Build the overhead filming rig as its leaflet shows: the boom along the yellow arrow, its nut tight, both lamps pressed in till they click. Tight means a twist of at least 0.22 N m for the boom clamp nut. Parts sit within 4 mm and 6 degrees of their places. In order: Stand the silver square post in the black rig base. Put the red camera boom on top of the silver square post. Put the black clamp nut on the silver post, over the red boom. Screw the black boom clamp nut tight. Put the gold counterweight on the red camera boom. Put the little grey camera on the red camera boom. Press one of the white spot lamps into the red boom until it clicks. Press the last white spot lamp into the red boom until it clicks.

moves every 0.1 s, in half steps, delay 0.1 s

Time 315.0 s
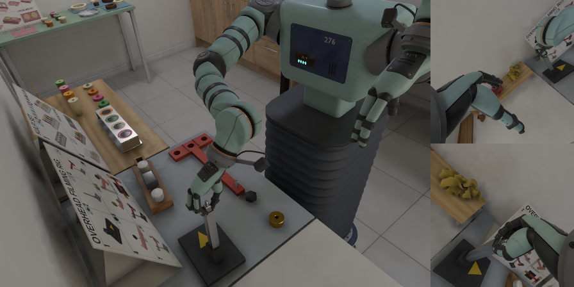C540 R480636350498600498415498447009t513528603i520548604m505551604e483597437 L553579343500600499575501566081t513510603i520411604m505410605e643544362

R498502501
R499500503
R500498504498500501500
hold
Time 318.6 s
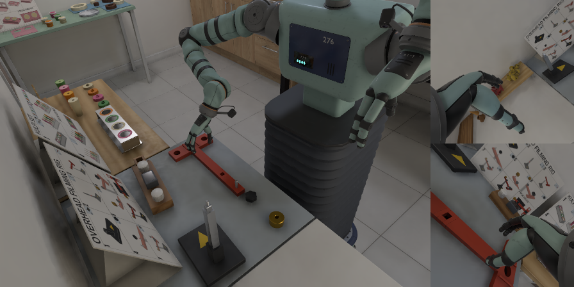C540 R468676449500600500419499441056t512505604i520573605m505574605e462612532 L552579343500600499575501566081t513510603i520411604m505410605e643544362

hold
hold
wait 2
R501498497
hold
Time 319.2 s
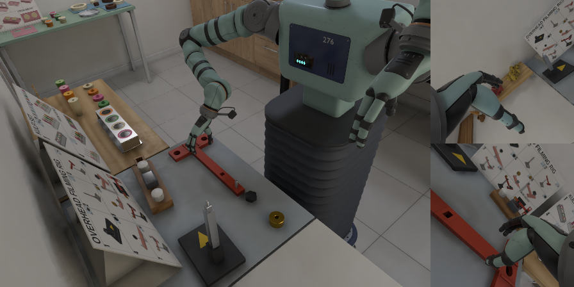C540 R468676449500600500419500441056t512505604i520573605m505574605e462612532 L552579343500600499575501566081t513510603i520411604m505410605e644544362

hold
hold
R503512503500498500500e499500498
R503530503
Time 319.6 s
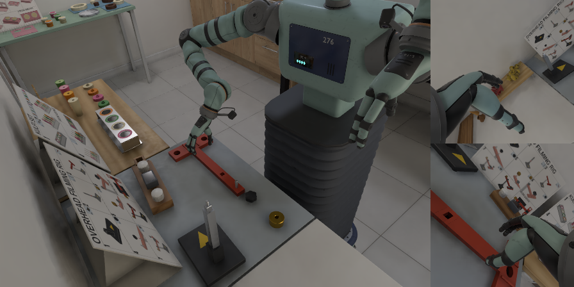C540 R468678449500600500420500441056t512505604i520573605m505574605e462612531 L552579343500600499575501566081t513510603i520411604m505410605e644544362

R502542504
R502548504
R501542502
R501530502t500504500i500497500m500497500
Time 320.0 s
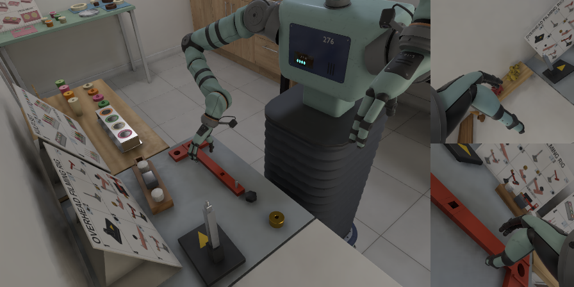C540 R468688449500600500420500440056t512505604i520573605m505574605e464618531 L552579343500600499575501566081t513510603i520411604m505410605e644544362

R501516502t500509500i500491500m500492500
R502506499t500513500i500488500m500488500
Rt500512500i500488500m500488500
Rt501511500i500488500m500488500
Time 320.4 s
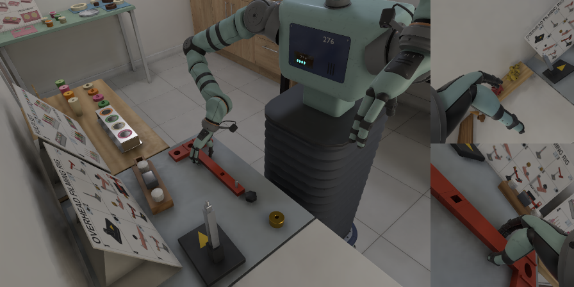C540 R468690449500600500420500440036t512514605i520562605m505563605e465619530 L552579343500600499575501566081t513510603i520411604m505410605e644544362

Rt501510500i500495500m500495500
Ri500501500m500495500
Rt501504499i500497499m500498499
R499500503500500500500t501510497i499493498m500494498
Rt502518495i499489497m500491496
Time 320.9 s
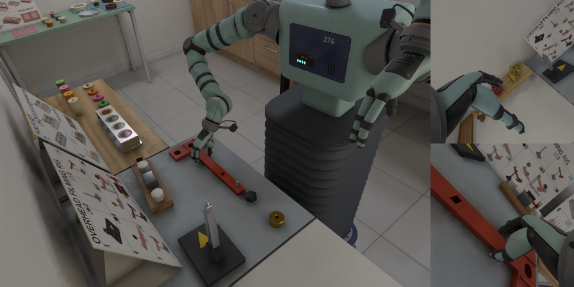C540 R468690449500600500420500440029t512517605i520559605m505558606e465619530 L552579343500600499575501566081t513510603i520411604m505410605e644544362

R501498502t502519495
R501488502t502520495i499490498m499491497
R501476502
R503462501
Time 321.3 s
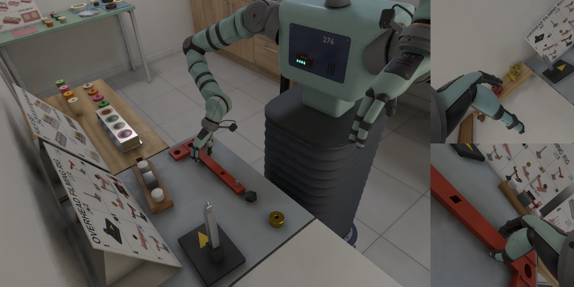C540 R468689449500600500420500440027t513518604i520557605m506557605e465619530 L552579343500600499575501566081t513510603i520411604m505410605e644544362

R501456502t501519495e487472501
R500460500e489476500
R502470499e494486500
hold
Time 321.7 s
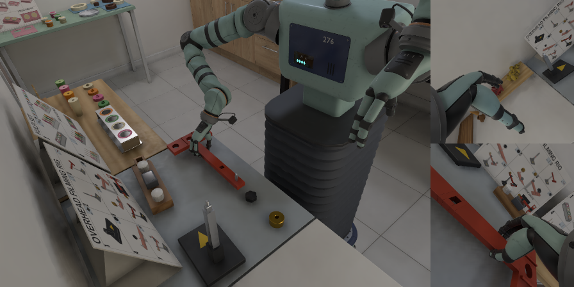C540 R468681449500600500420500440027t512518604i520557605m505557605e462614531 L552579343500600499575501566081t513510603i520411604m505410605e644544362

R501492502
hold
hold
R502492499
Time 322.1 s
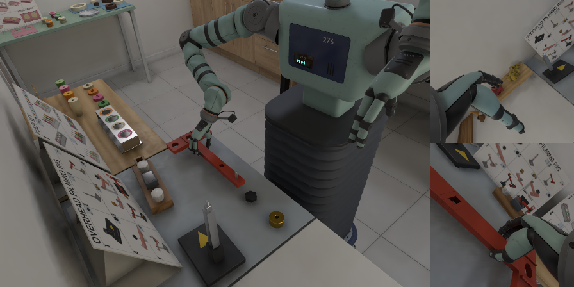C540 R468680449500600500420500440027t512518604i520557605m505557605e462613531 L552579343500600499575501566081t513510603i520411604m505410605e644544362

R501486493
R500476485
R500462474500498500500
R503444460
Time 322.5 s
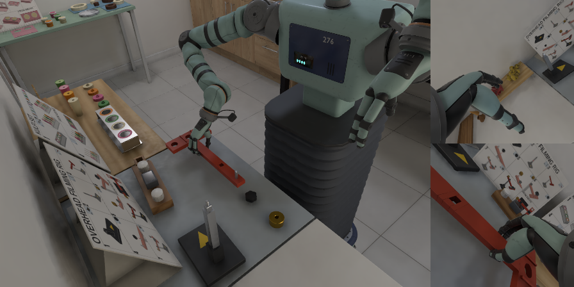C540 R468677447500600500420500440027t512518604i520557605m505557605e462613530 L552579343500600499575501566081t513510603i520411604m505410605e644544362

R505430450501498502500
R503422440503496501500e474482437
R500418433503496501500e472476427
R503412429501496502500e474474424
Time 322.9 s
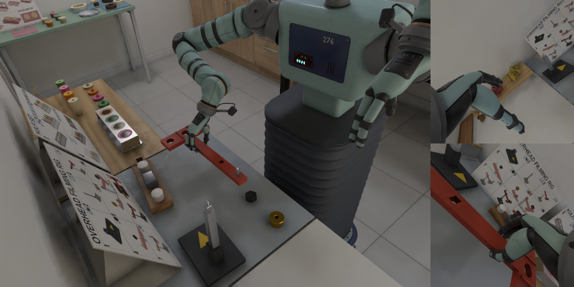C540 R468660433499600501421500438027t512518604i520557605m505557605e456609515 L552579343500600499575501566081t513510603i520411604m505410605e644544362

R505412430501494502500e477468421
R508414432
R507416430501496502500
R503418425
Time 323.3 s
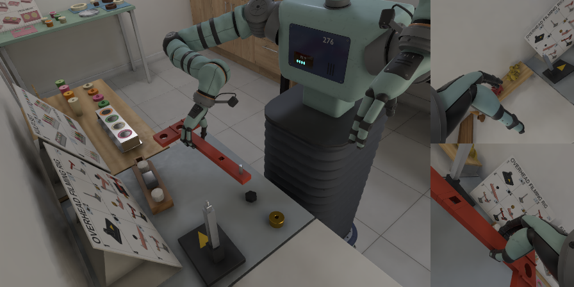C540 R469642417498600502424500435027t512518604i520557605m505557605e452602497 L552579343500600499575501566081t513510603i520411604m505410605e644544362

R499422420501500502500
R495428417501504502500
R493436416501506502500
R489446413501506502500
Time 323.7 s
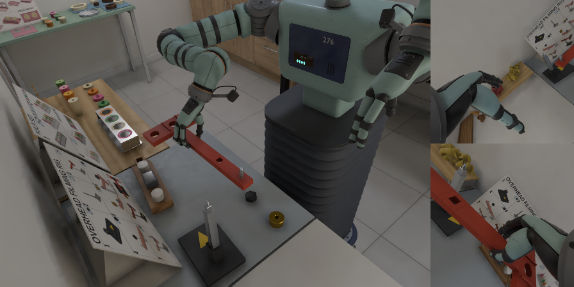C540 R468627398497600504422501437027t512518604i520557605m505557605e453592478 L552579342500600499575501566081t513510603i520411604m505410605e644544362

R489456411499508503500
R489466418499510503500
R490476430499508503500
R492492449499506503500
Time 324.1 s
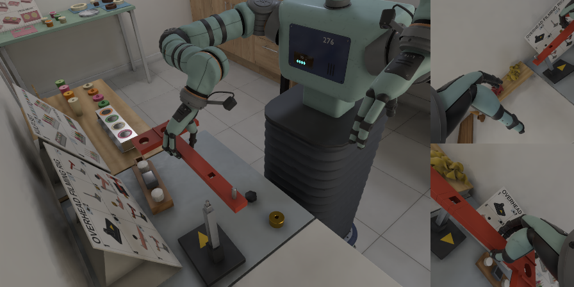C540 R466620381497600506419501442027t512518604i520557605m505557605e458588464 L552579342500600499575501566081t513510603i520411604m505410605e644544362

R490506467
R493512483496502502500
R494516496498502501500
R498512501
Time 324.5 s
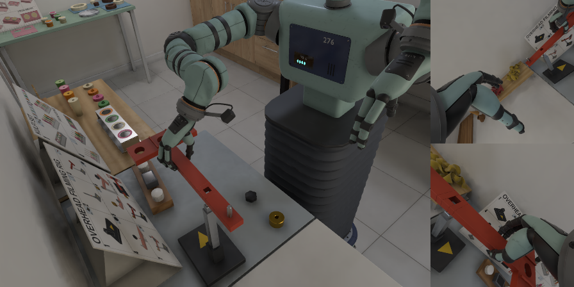C540 R464622374496600506417500444027t512518604i520557605m505557605e463588456 L552579342500600499575501566081t513510603i520411604m505410605e644544362

R499506503
hold
hold
hold
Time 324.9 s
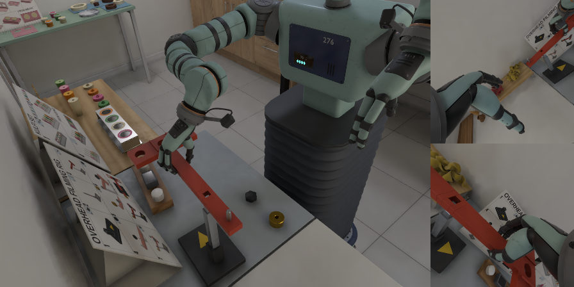C540 R464624373496600506417500444027t512518604i520557605m505557605e463590456 L552579342500600499575501566081t513510603i520411604m505410605e644544362

hold
hold
hold
R500496506
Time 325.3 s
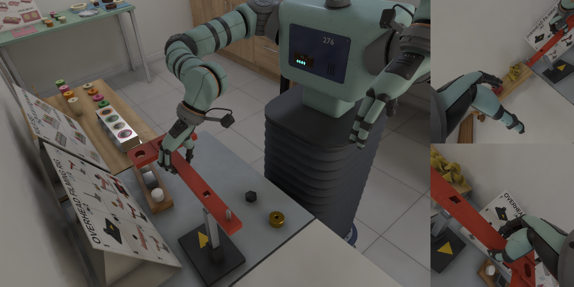C540 R464624373496600506417500444027t512518604i520557605m505557605e463590456 L552579342500600499575501566081t513510603i520411604m505410605e644544362

hold
R500494504
hold
hold
R502496504499502503500
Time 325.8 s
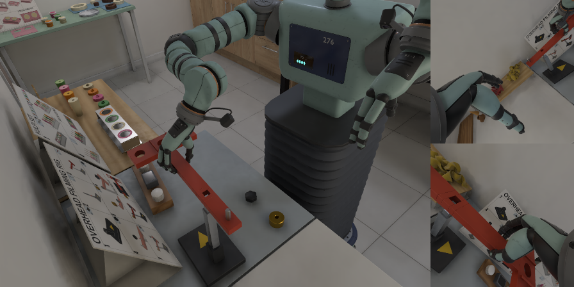C540 R464624374496600506417500444027t512518604i520557605m505557605e463590457 L552579342500600499575501566081t513510603i520411604m505410605e644544362

R503496503500504504500
R503496503
R503498503499502503500
R502504504
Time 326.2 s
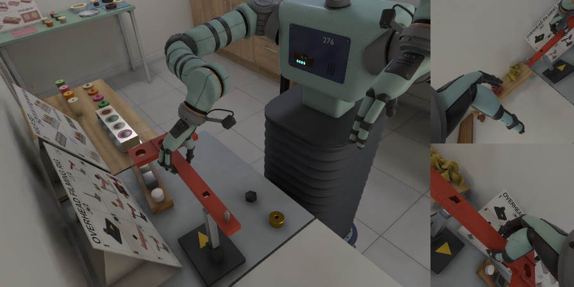C540 R464624374494600506416498446027t512518604i520557605m505557605e463590456 L552579342500600499575501566081t513510603i520411604m505410605e644544362

R502508504
R502510504
R502508504
R499502503
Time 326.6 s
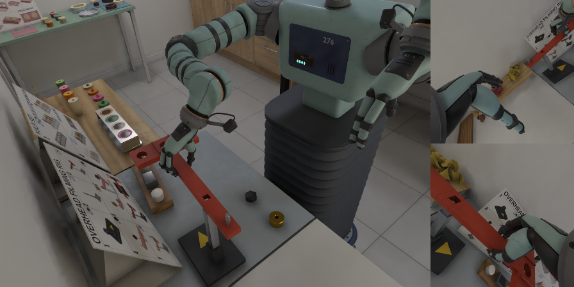C540 R464627374494600505416497446027t512518604i520557605m505557605e463591456 L552579342500600499575501566081t513510603i520411604m505410605e644544362

hold
R502496504
hold
hold
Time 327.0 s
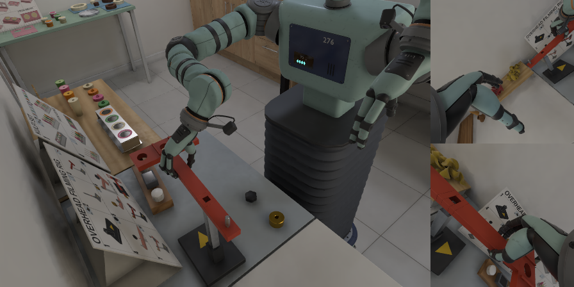C540 R464628374493600505416497446027t512518604i520557605m505557605e463592456 L552579342500600499575501566081t513510603i520411604m505410605e644544362

R502498506
R505500507
R504504505
R502506504
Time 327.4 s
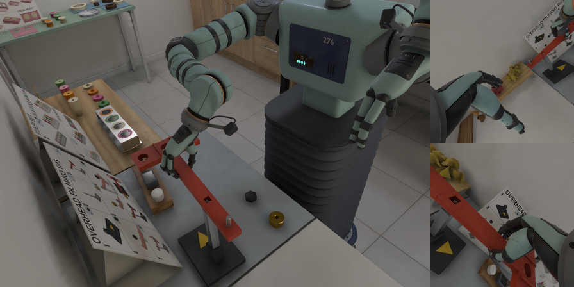C540 R465629374493600505416497446027t512518604i520557605m505557605e463592456 L552579342500600499575501566081t513510603i520411604m505410605e644544362

R499504503
R496500502
R496498500
R496496500t503519495i498489497m500491497
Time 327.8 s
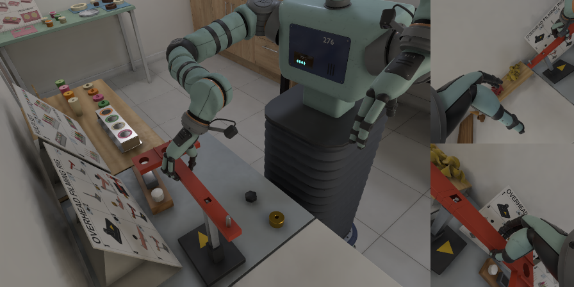C540 R464630374493600505416497446027t512518604i520557605m505557605e463593456 L552579342500600499575501566081t513510603i520411604m505410605e644544362

R497496503
R501498508
R504506509
R502512506
